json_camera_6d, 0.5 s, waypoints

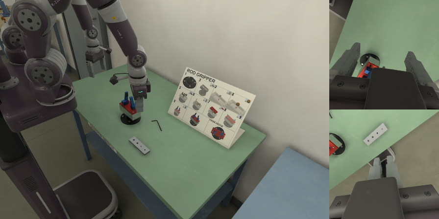R -105 -8 842, -4 79 62, 27 60 -75, 13. L -383 -220 1173, -3 79 61, 39 -56 74, 94. Base. Camera 1602, 3 -79 -62
{"right": {"position": [-0.105, -0.008, 0.842], "rotation": [0.961, -0.140, 0.239, 0.275, 0.602, -0.750], "gripper": 0.013}, "left": {"position": [-0.383, -0.220, 1.173], "rotation": [-0.922, -0.262, 0.285, 0.386, -0.557, 0.736], "gripper": 0.094}, "base": [0.000, 0.000, 0.000]}

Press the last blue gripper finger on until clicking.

{"done": true}
